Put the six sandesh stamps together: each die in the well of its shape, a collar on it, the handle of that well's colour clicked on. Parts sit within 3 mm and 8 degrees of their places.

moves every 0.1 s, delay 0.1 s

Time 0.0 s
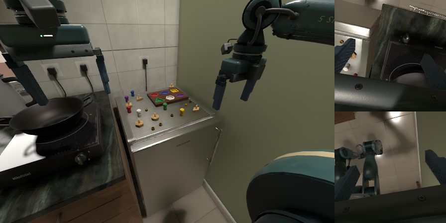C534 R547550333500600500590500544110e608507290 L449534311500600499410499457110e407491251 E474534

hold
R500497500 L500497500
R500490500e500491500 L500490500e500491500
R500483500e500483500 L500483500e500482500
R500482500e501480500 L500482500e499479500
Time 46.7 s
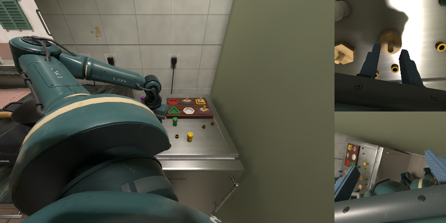C538 R564476199537574556543540419110e537494121 L484607353500600500595500469033e418523332 E560538

L500510500
L500504500
hold
hold
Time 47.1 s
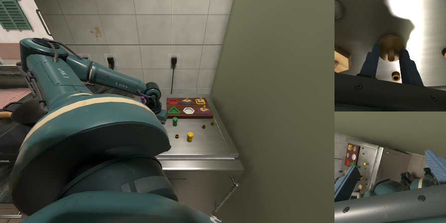C538 R564476199537574556543540419110e537494121 L484614353500600500595500469033e420524333 E560538

hold
L500500500500500500468
hold
hold
hold
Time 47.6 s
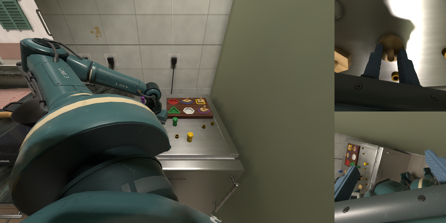C538 R564476199537574556543540419110e537494121 L484614353500600500595500469021e420524333 E560538

hold
hold
L501495503
L503487508
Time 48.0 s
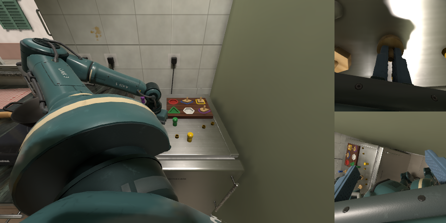C538 R564476199537574556543540419110e537494121 L484614353500600500595500469009e420524333 E560538

L507481519
L512481532
L516485542
L518489546
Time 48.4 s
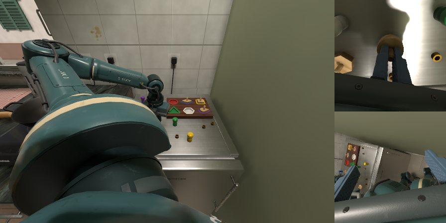C538 R564476199537574556543540419110e537494121 L486608358500600500595500469009e421526335 E560538

L518492547
L517495548
L517497548
L518498548
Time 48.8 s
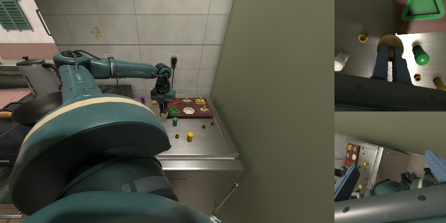C538 R564476199537574556543540419110e537494121 L494604380500600499595500469009e430534344 E560538

L518499548
L518501549
L517502547
L516503543e544519513
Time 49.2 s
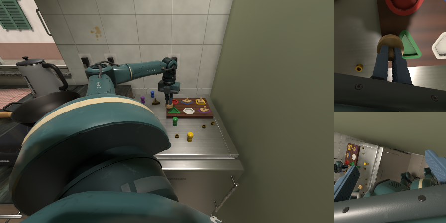C538 R564476199537574556543540419110e537494121 L502603400500600499595500469009e444546352 E560538

L513504535e540512510
L509504525e530507506
L505504515e517501503
Le507500502
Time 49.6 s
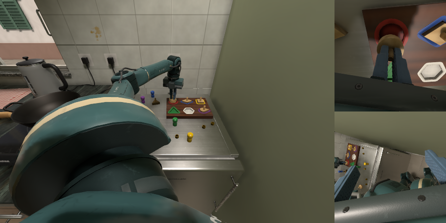C538 R564476199537574556543540419110e537494121 L507605415500600499595500469009e461552356 E560538

hold
hold
L499499501500500500500
hold
